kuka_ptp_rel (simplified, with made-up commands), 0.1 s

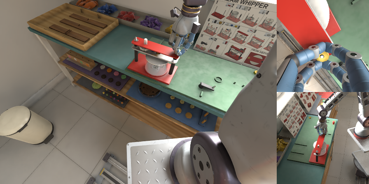R joints 4 14 119 0 48 61, 740 -29 178, -2 0 -100, 43 -90 -1, 0, tips 20 0 143, 18 6 146, -18 2 144, -18 -5 145. Torso joints 355. Head -5 56. Camera 301 184 534, 55 -5 -83, -9 -100 0

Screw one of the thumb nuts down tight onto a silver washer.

PTP_REL {A1 0.16, A2 -0.08, A3 0.11, A4 0.31, A5 -0.14, A6 12.05}
